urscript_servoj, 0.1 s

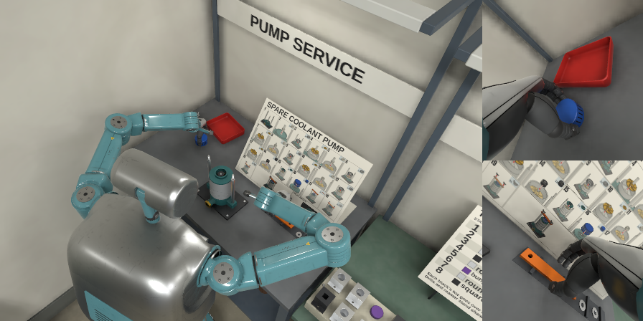R joints 121 52 -118 128 -129 75 -79, 509 -230 46, 0 0 -100, 96 -27 0, 42, tips 14 18 124, 24 75 125, 6 75 125. L joints 109 30 -111 72 63 -60 77, 702 241 27, 0 0 -100, -93 -37 0, 53, tips 16 -11 124, 24 -80 125, 6 -78 126. Torso joints 200. Base. Camera -255 -453 1240, 58 30 -76, 48 -88 3
servoj([2.1069, 0.9066, -2.0677, 2.2389, -2.2510, 1.3175, -1.3823]) # right
rq_move(144) # right
set_thumb([0.014, 0.018, 0.124]) # right
set_index([0.024, 0.075, 0.125]) # right
set_middle([0.006, 0.075, 0.125]) # right
servoj([1.8960, 0.5244, -1.9375, 1.2627, 1.1031, -1.0551, 1.3366]) # left
rq_move(113) # left
set_thumb([0.016, -0.011, 0.124]) # left
set_index([0.024, -0.080, 0.125]) # left
set_middle([0.006, -0.078, 0.126]) # left
set_torso([0.200])
set_base([0.000, 0.000, 0.0000])

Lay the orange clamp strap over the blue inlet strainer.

set_thumb([0.015, 0.018, 0.124]) # right
set_middle([0.006, 0.074, 0.125]) # right
rq_move(161) # left
set_thumb([0.016, -0.024, 0.123]) # left
set_index([0.024, -0.073, 0.125]) # left
set_middle([0.006, -0.074, 0.125]) # left
set_base([0.000, 0.000, 0.0003])
